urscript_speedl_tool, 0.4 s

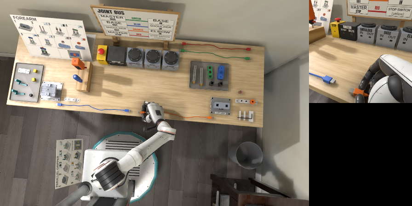R -78 1406 133, -53 85 1, 2 1 100, 1, tips 24 49 154, 26 81 157, 9 62 95, -14 57 85, -30 58 77. Base. Camera 2205, 0 99 14, 100 0 0

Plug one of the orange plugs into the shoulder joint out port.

speedl(in_tool([0.014, 0.008, -0.065, -0.02, -0.08, 0.11]), a=5)
rq_move(255)
set_thumb([0.001, 0.001, -0.001])
set_index([0.000, 0.000, 0.000])
set_middle([0.000, 0.003, -0.010])
set_ring([-0.002, 0.001, -0.006])
set_little([-0.001, 0.002, -0.007])
set_base([0.000, 0.000, 0.000])
